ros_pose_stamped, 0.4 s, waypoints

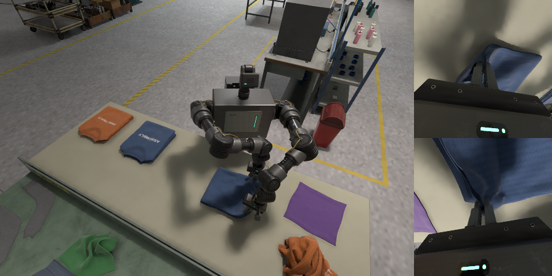R 379 75 912, 1 3 -100, -42 -91 -3, 9. L 574 -3 909, -13 -24 -96, -40 -88 27, 7. Base. Camera 1108 -249 2016, -70 3 -72, 2 100 2
right_pose: {position: {x: 0.3792, y: 0.0748, z: 0.9121}, orientation: {x: -0.977, y: 0.213, z: -0.001, w: 0.016}}
right_gripper: {position: 0.0086}
left_pose: {position: {x: 0.5741, y: -0.0026, z: 0.9086}, orientation: {x: 0.968, y: -0.209, z: -0.038, w: 0.132}}
left_gripper: {position: 0.0066}
base: {forward: 0.0000, left: 0.0000, turn_left: 0.000}

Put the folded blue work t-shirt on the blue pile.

right_pose: {position: {x: 0.3520, y: -0.0117, z: 1.0366}, orientation: {x: -0.997, y: 0.043, z: -0.025, w: 0.065}}
right_gripper: {position: 0.0066}
left_pose: {position: {x: 0.5636, y: -0.0194, z: 1.0339}, orientation: {x: 0.984, y: -0.041, z: -0.074, w: 0.156}}
left_gripper: {position: 0.0076}
